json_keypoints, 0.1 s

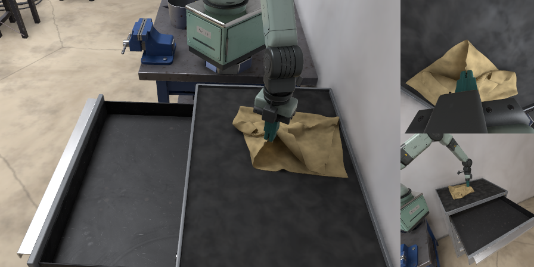R 482 -329 184, 0 0 -100, -95 -30 0, 3. Camera 885 -938 850, -55 48 -68, 67 75 0
{"arm": {"points": [481.2, -329.4, 303.8, 492.4, -325.9, 183.9, 470.9, -332.6, 183.8]}}

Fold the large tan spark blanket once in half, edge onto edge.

{"arm": {"points": [473.6, -344.0, 322.8, 484.9, -338.2, 202.9, 463.1, -349.4, 202.8]}}
